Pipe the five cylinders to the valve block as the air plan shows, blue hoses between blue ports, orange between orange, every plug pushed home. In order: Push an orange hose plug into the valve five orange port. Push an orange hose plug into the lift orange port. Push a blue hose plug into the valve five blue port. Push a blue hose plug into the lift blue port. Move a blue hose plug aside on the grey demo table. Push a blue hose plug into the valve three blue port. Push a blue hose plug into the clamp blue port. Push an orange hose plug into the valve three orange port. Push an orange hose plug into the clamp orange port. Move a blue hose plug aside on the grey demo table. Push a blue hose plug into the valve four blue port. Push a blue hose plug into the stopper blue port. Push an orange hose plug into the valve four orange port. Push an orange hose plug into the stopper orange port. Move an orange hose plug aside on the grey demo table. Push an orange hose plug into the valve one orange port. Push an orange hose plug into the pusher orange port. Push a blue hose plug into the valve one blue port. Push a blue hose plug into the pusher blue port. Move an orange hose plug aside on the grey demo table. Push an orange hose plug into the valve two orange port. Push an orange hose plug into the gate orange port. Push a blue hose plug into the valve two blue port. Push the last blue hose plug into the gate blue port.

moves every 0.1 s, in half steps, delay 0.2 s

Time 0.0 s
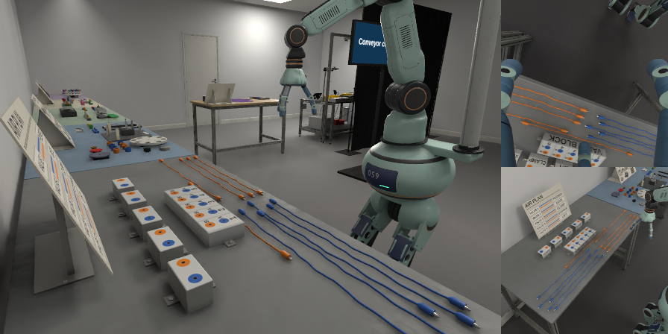C517 R544533530501600500546500411142t500418647i571541647m429541647e621431532

hold
B503499501
B512497503
B524495505
B536493507
B546491509
B554489511
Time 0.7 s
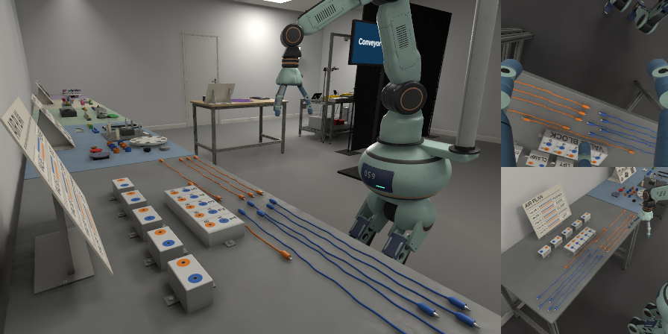C517 R538532527501600500547500412142t500418647i571541647m429541647e616431530

B559487513
B563487513
B563487513
B562487513
B557488512
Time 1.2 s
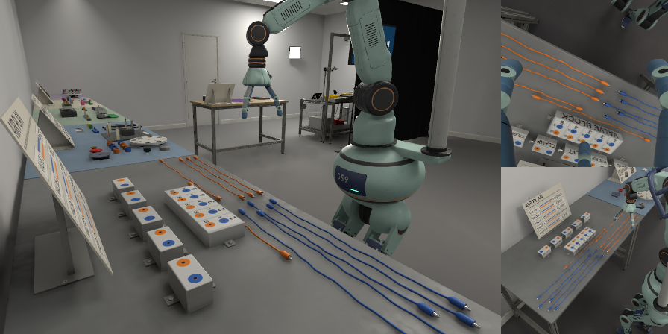C517 R507533513501600500551500414142t500418647i571541647m429541647e588431520

B552489511
B543491509
B533493507
B522496505
B510498502
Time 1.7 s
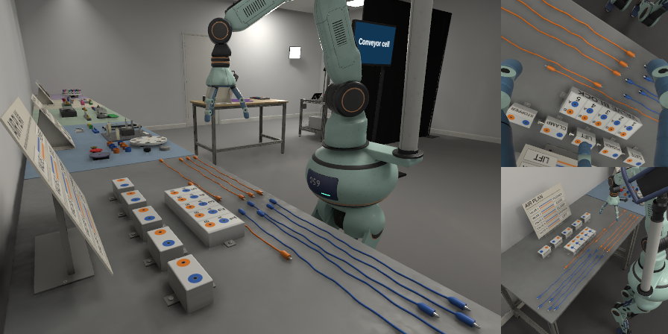C517 R480533499501600500555500416142t500418647i571541647m429541647e559431509

hold
hold
hold
hold
hold
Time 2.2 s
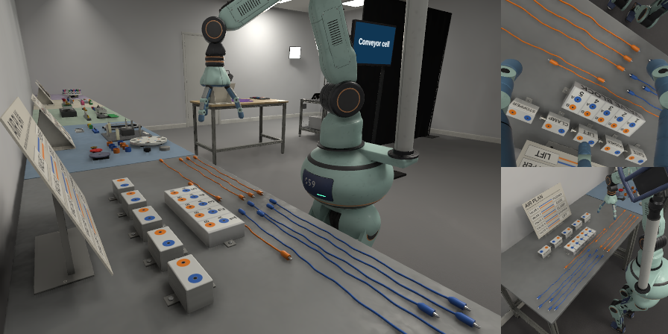C517 R477533497501600500555500417142t500418647i571541647m429541647e553431507

hold
hold
Rt500503500i496498500m504498500
Rt500515504i484491504m516491504
Rt500536508i476486506m524486506
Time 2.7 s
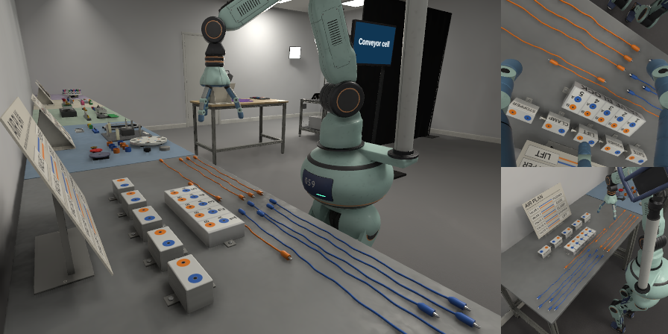C517 R477533497501600500555500417142t500418647i571541647m429541647e553431507

Rt500536506i476486504m524486504
Rt500539500i476486501m524486501
Rt500542490i476486498m524486498
Rt500541484i477486496m523486496
Rt500538477i480489495m520489495
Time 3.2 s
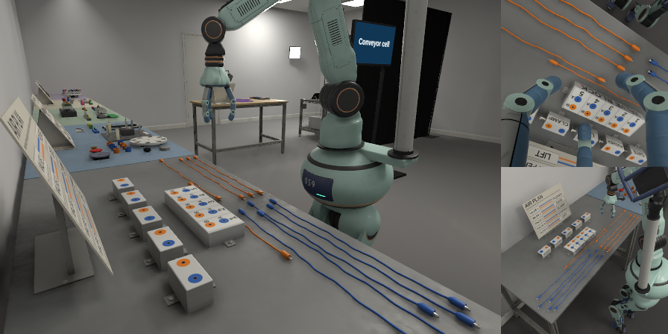C517 R477533497501600500555500417065t500467653i538522652m462522652e553431507

Rt500532470
Rt500525471
Rt500516478
Rt500507485i499499500m501499500
hold
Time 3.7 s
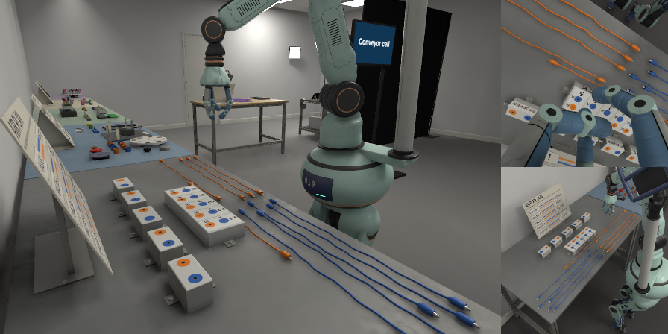C517 R477533497501600500555500417024t500524614i515509647m485509647e553431507

Rt500500495
Rt500500497
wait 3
Rt500500501
Rt500500502
hold
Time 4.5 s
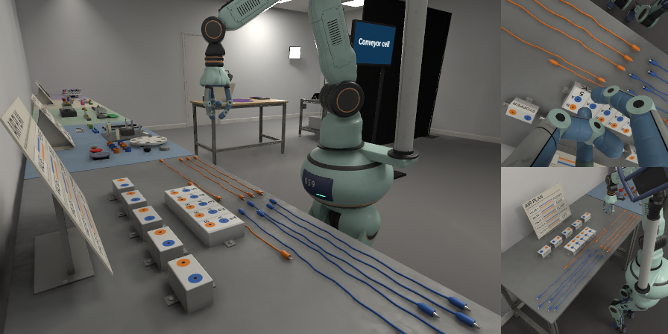C517 R477533497501600500555500417026t500528602i515509647m485509647e553431507

hold
R489538498
R477578496503498503500
R469606492522492520500
R469612490541486536500
R477598485545484541500
R481584483542484538500
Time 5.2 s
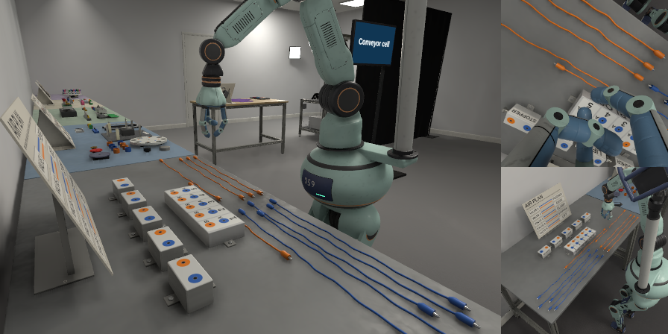C517 R471550497492599512558514419026t500528603i515509647m485509647e545434504

R482580485539484537500
R479582489536484536500
R476580487533484533500
R477568489520490520500
R480554492
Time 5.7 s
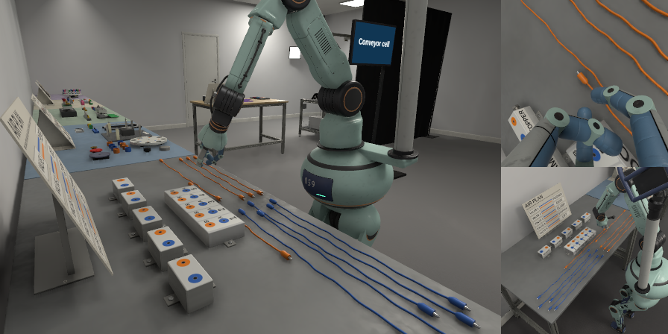C517 R465573495459580543556560442026t500528603i515508647m485509647e531446489

R489528498
hold
hold
R500500500501500502500
hold
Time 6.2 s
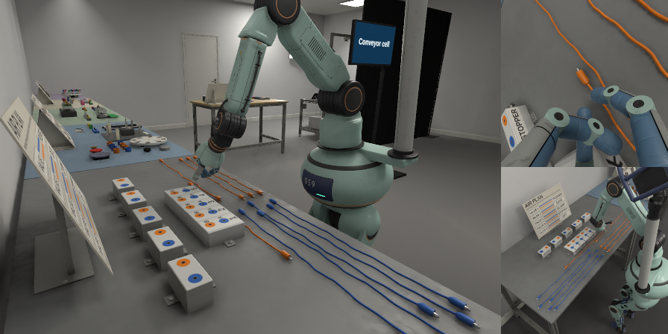C517 R461582494453575547553566448026t500528603i515508647m485509647e522456482

hold
R478512516500510500500
R459524534500522500500
R451532541500526500500
R454530538500524500500
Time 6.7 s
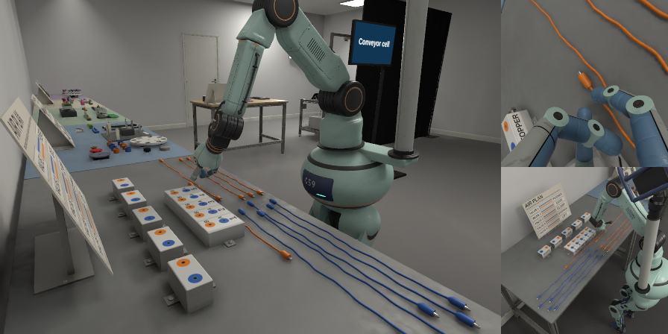C517 R458584497455574550550567445026t500528603i515508647m485509647e521458482

R472530523500516500500
R492528507
R500526500
R500524500
R500516500
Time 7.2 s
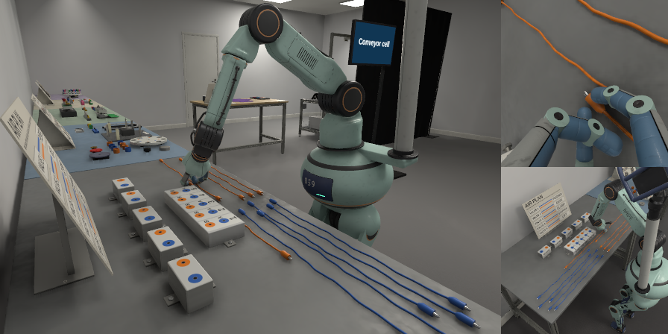C517 R451592503463574556542567438026t500528603i515508647m485509647e512468484

Ri501504501m499504501
Ri502509503m497510503
Ri503514503m496514503
Ri490503500m510504500
Ri478492487m520494489
Rt500500499
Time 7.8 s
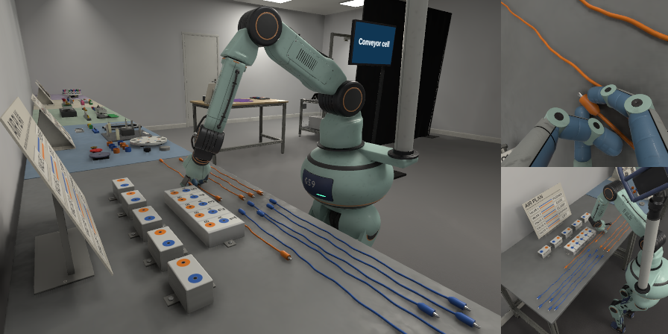C517 R451594503462574556541567439023t500528603i514505645m486505645e510470483

Ri482495488m517497490
Ri483499490m517500491
Ri483500491m516501492
hold
hold
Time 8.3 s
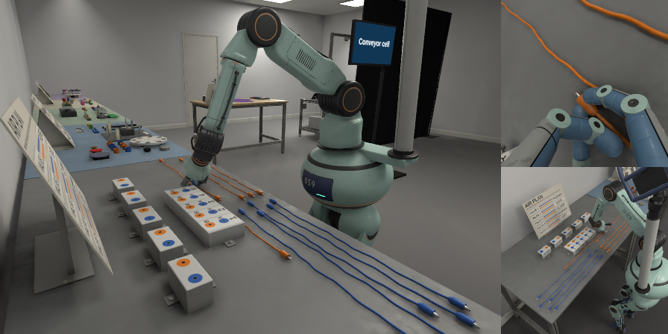C517 R451595503463574556542567438018t500528602i511501643m488501644e510470483

hold
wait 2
Ri487498495m512498496
Ri480494487m521493486
Rt500500499i480494486
Rm521495486
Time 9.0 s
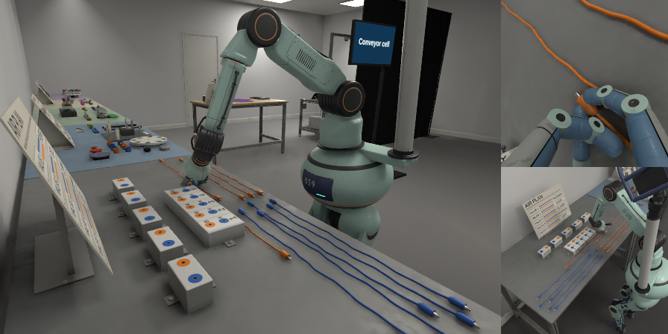C517 R451595503463574555542567438018t500528602i511501644m488501644e510470483

R500500500i480497487m519499489
Rt500500501i480498488m519500490
Ri480497488m519501491
hold
hold
R500472500
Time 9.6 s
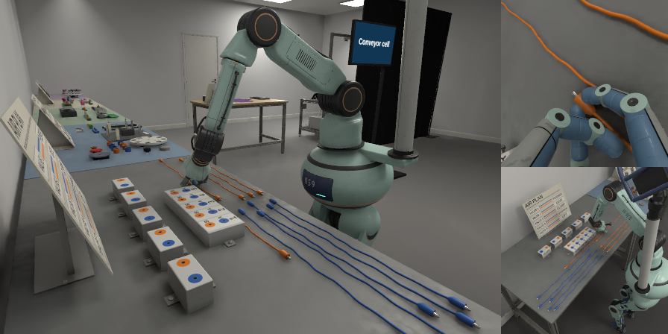C517 R451595503463574555542567438018t500528602i511498642m489497641e510470483

R500444500497500497500
R499426498479500484500
R497422497462498471500
R489426487453498466500
R485438471453498464500
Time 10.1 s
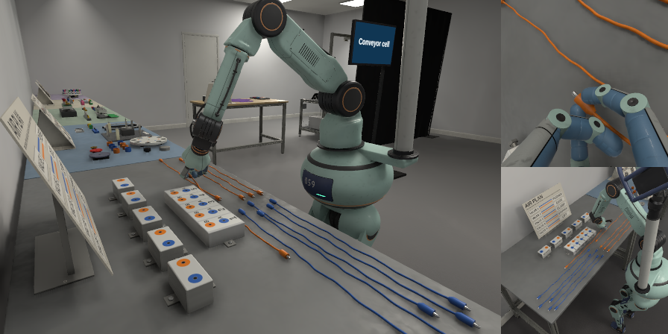C517 R451585503467579551545561434018t500528602i511498642m489497642e515461487

R484450461452498462500
R483454447444496457500
R482458432435496449500
R479464420429496447500
R479472418429496447500
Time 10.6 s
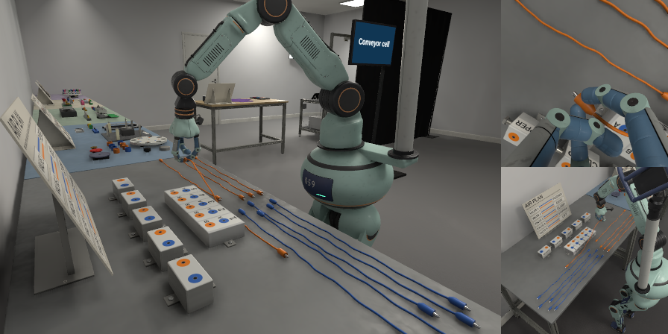C517 R449570494497600509558509419018t500528602i511498642m489497642e518453500

R482488415429496447500
R486506416429496447500
R496534436442498457500
R506560457457500469500
R511566472474500482500
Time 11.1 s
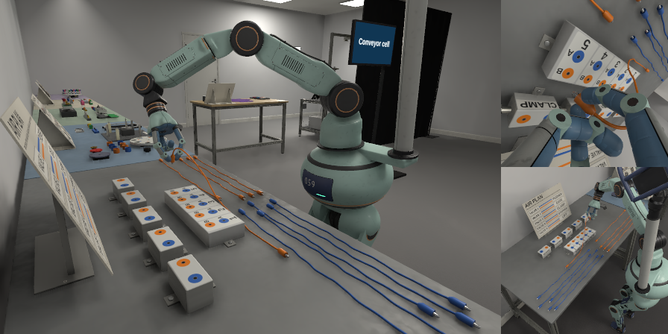C517 R445563470541577451547436439018t500528602i511498642m489497642e499479507

R511556483
R507534491
hold
hold
hold
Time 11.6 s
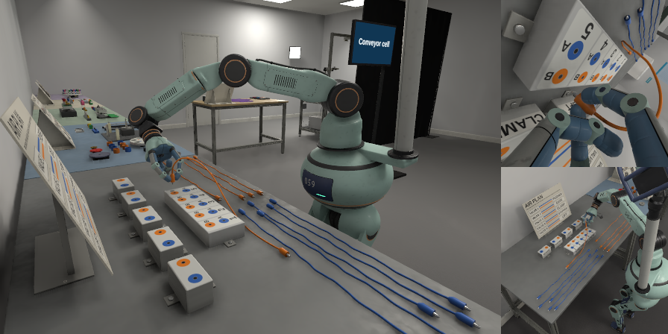C517 R447576462551558437537419455018t500528602i511498642m489497642e492498507

hold
hold
hold
R503518501497498499500
R505534502496498499500
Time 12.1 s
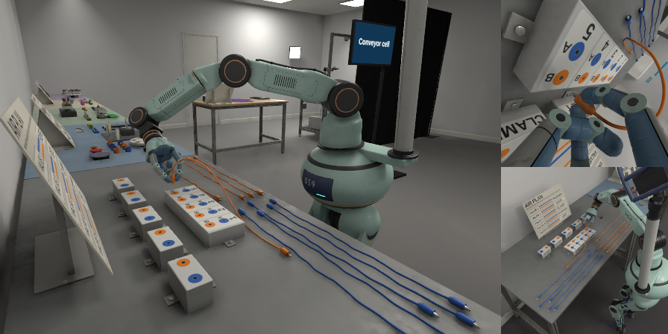C517 R447576462551558437537419455018t500528602i511498642m489497642e492498507

R503526501
R501508502498500501500
hold
hold
hold
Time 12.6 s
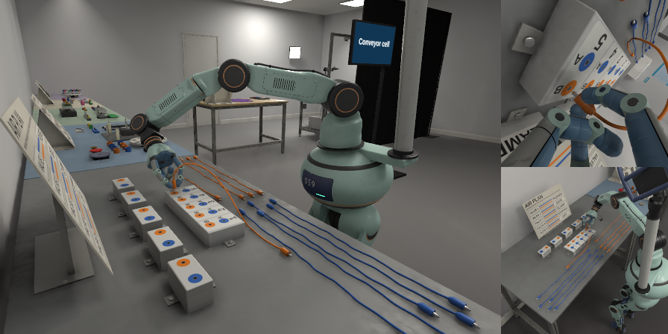C517 R448580463552557436537418457018t500528602i511498642m489497642e491502508

hold
R499504498
R499508498
R499512498
R500516500
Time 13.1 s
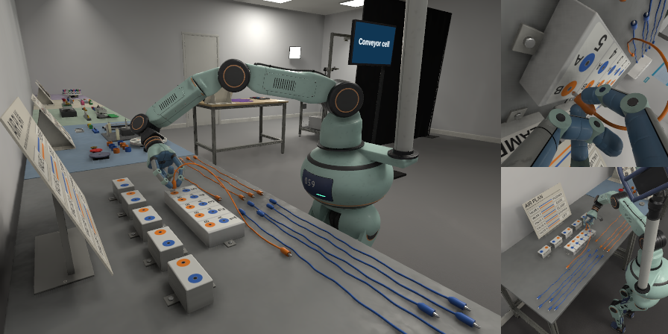C517 R448581463552557436537418457018t500528602i511498642m489497642e491502508

R500518500
R498518501
R498516501
hold
R501506497
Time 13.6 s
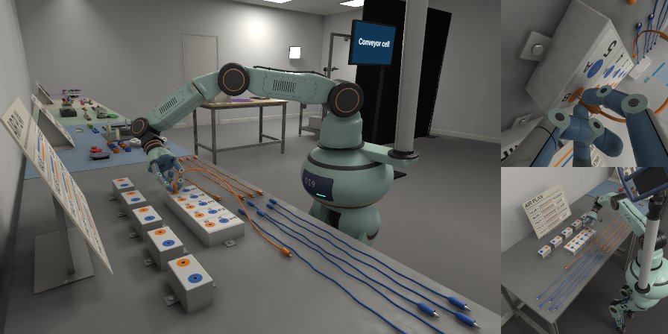C517 R448584463552556436537417458017t500528602i510501643m490502642e490505508

R501498497
R501498497
hold
hold
R499488498
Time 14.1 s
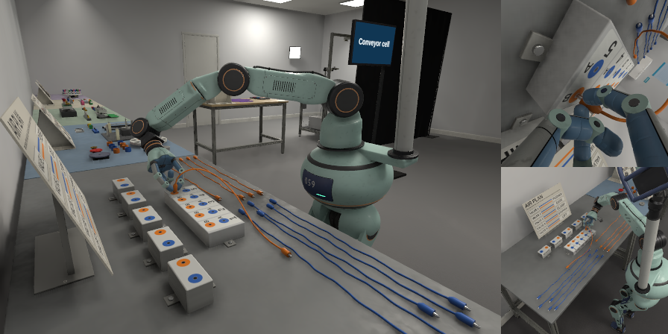C517 R448584463552556436537417457016t500528602i511500643m490501642e490505508

R501478497
R501482497
hold
hold
hold
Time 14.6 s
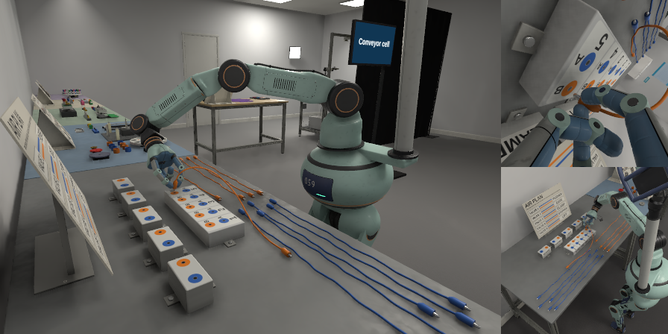C517 R448581462552557436537418457016t500528602i511498642m491501642e491502507

R501466502
R501430502
R500402500503500503500
R500402500506500504500
R500434500
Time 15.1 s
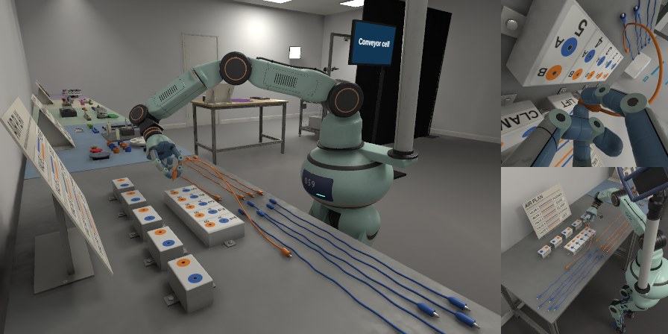C517 R448571463551557436537418457016t500528602i511498642m491500642e492496508

hold
R499498498
hold
hold
hold
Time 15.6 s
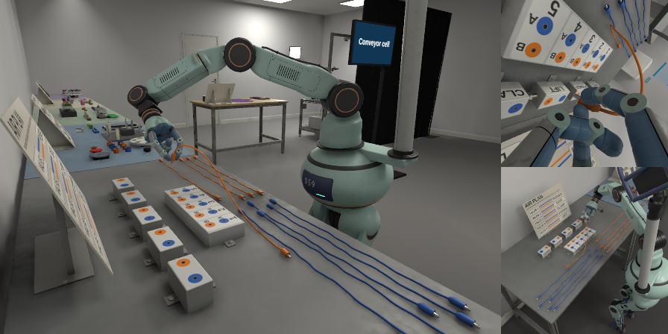C517 R448559462550559437539420455016t500528602i511498642m491500642e495486507

hold
hold
R503458503527500522500
R508420510556502541500
R522426532565504551500
R530466557565504551500
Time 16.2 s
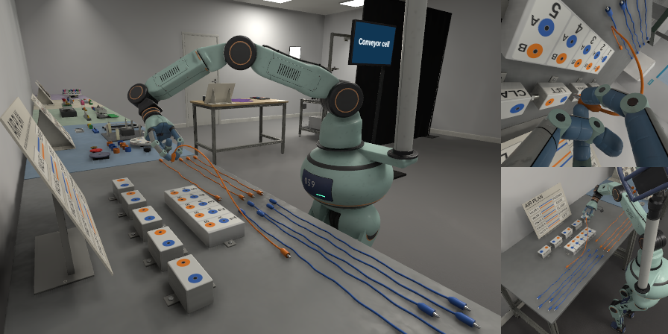C517 R448557463547566442543425449016t500528602i511498642m491500642e498480506

R531500574568504552500
R532526576567504550500
R530548566567504550500
R524562555567504550500
R515574535565502549500
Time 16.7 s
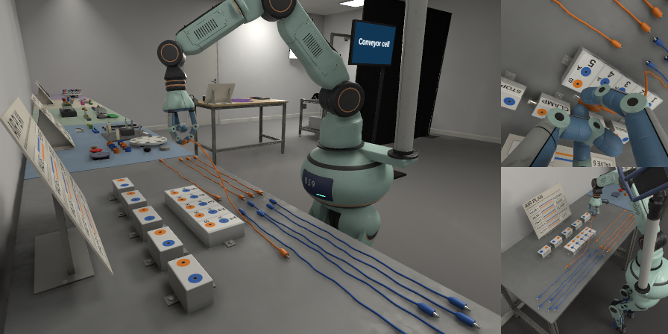C517 R454551479507600494559491420016t500528602i511498642m491500642e525448499

R508582521561502546500
R502594510554502542500
R495604508548502538500
R485602518530500525500
R475594530
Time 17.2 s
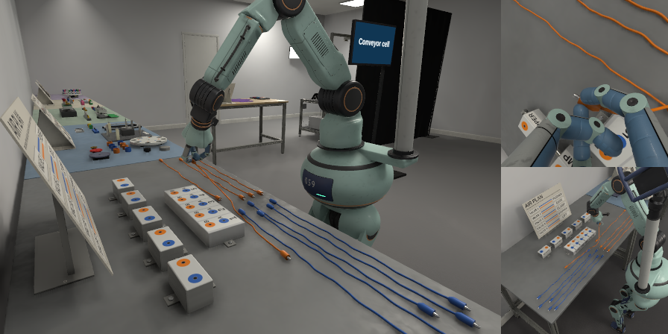C517 R457571490468581549546558433016t500528602i510498642m491501642e525453485

R469570548
R461540557501500502500
R464518554
R470510545
R482504526
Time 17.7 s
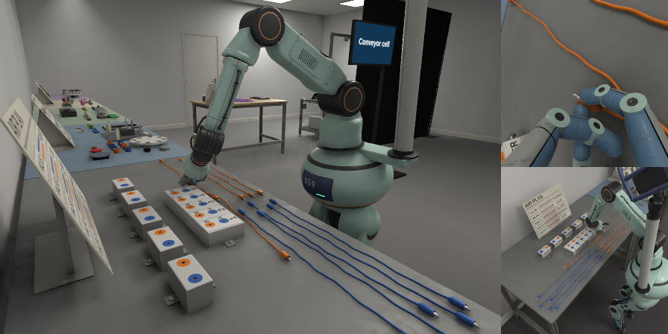C517 R449591500460570560539572442016t500528602i511498642m491501642e511471480

R493500511
hold
R500500500
hold
hold
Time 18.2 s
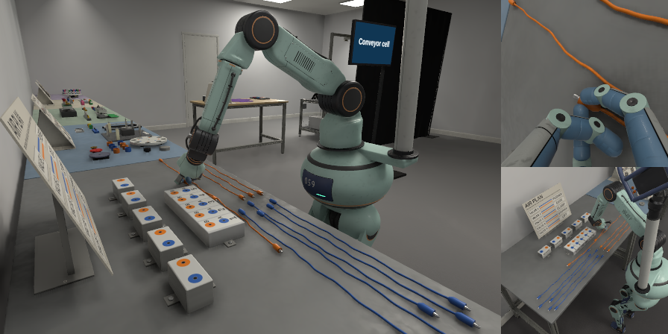C517 R445592507460570560539572442016t500528602i510498642m491501642e508472484

hold
Ri493500496m505500497
Ri510506499m490506499
hold
Ri510506498m490506498
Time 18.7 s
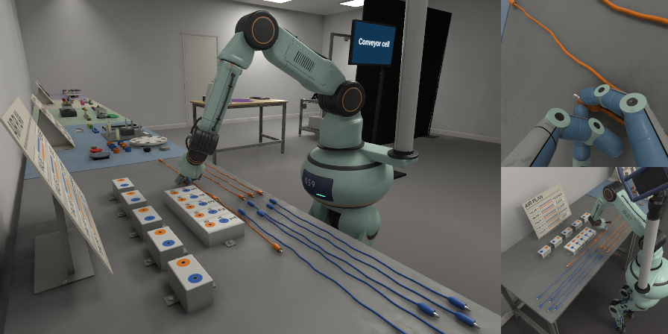C517 R445592507460569560539572442016t500528602i510498642m490501642e508472484

Ri505506504m495504504
Rt500500499i498504505m501502504
Ri494503504m505500504
Ri495502503m504500503
Rt500500501m503500502
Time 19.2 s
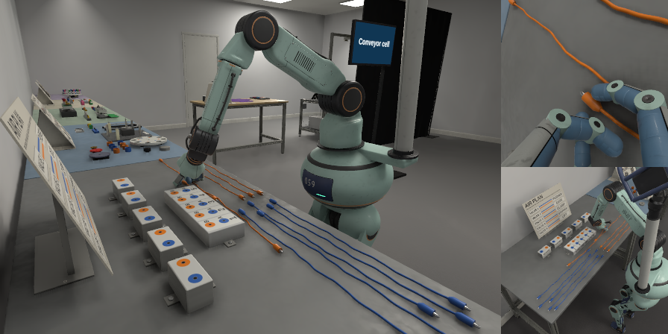C517 R445592507460569560539572442031t500528602i520507644m480508644e508472484

hold
hold
hold
hold
R501502502494488496500
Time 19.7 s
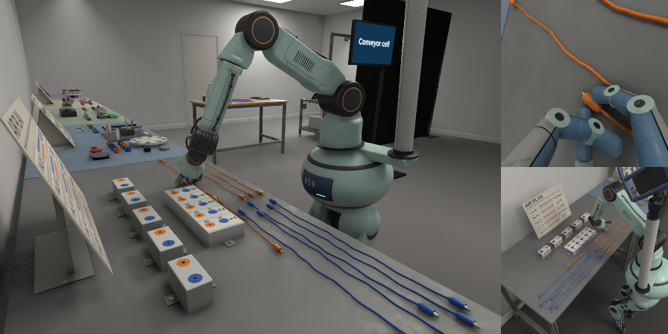C517 R445592507460569560539572442026t500528602i515509647m485508647e508472484

R501504504488480491500
R501506504491486493500
R501512502m500501500
Ri500502501m500503500
Ri501505502m500507501
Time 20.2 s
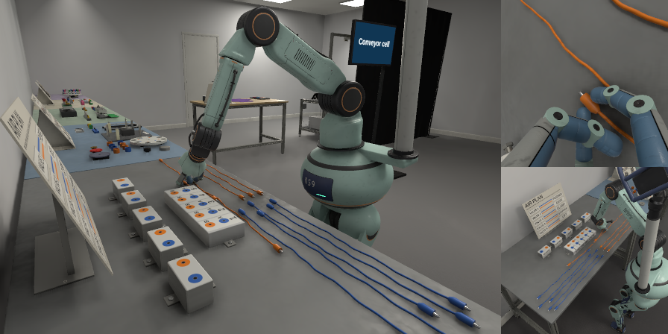C517 R445593507457574552547567442025t500528602i515507646m485507646e509469487

Ri501510503m499511502
Ri502513504m499514503
Ri490503501m510504501
Ri479491487m520493490
Ri480492486
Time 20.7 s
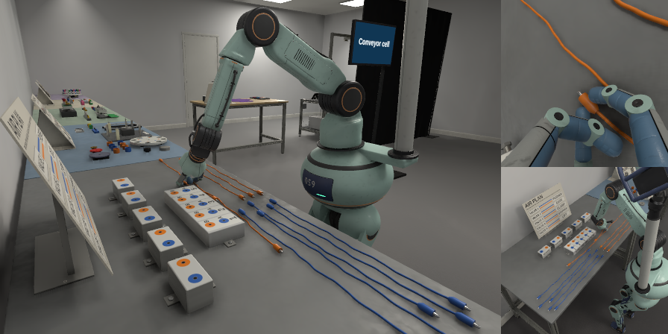C517 R445593507457574552547567443024t500528602i514506646m486507646e509469487

Ri482495487m516497490
Ri485501492m515501492
R500502500i486504494
Ri487504495m516499492
hold
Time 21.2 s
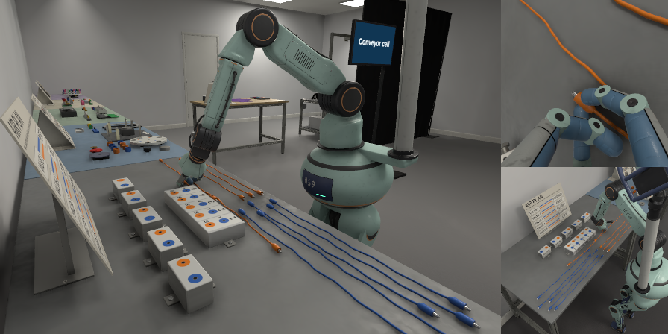C517 R445594507458574552547567442018t500528602i510499642m488503644e509470487

hold
hold
Rt500500499i506504501m497503499
Ri510506498m490506498
Ri510505498
